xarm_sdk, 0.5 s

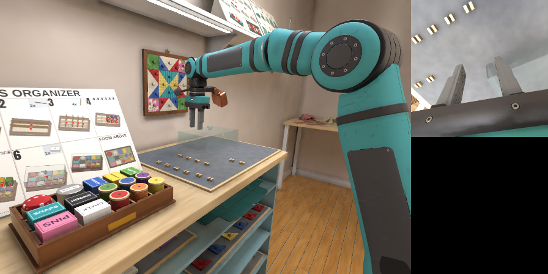R 646 -480 981, 0 0 -100, 82 -58 0, 44. Camera 365 355 1136, 27 -94 -22, -96 -28 4
arm.set_servo_cartesian([646.1, -479.7, 980.6, -179.8, -0.1, 54.7])
arm.set_gripper_position(337)

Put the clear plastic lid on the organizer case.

arm.set_servo_cartesian([644.9, -611.4, 984.1, -180.0, 0.1, 63.2])
